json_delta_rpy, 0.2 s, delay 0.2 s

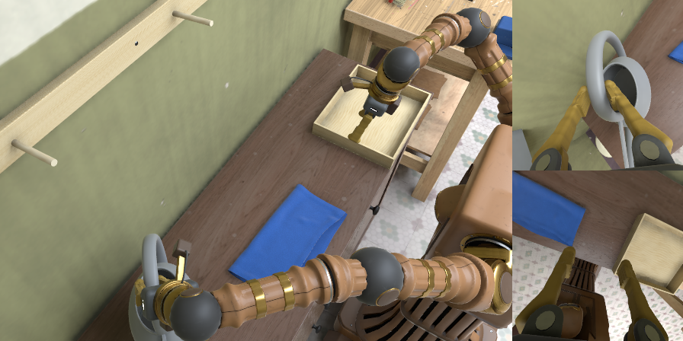R 415 13 257, 21 3 -98, 12 -99 -1, 70. L 558 620 301, 67 -17 -72, -56 -75 -34, 21. Camera 237 814 1106, 30 -51 -80, -85 -53 2

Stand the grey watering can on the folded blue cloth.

{"left": {"position": {"x": -9.2, "y": -32.7, "z": 8.6}, "rotation": {"roll": 0.1, "pitch": -0.1, "yaw": -6.1}, "grip": 0.00}}
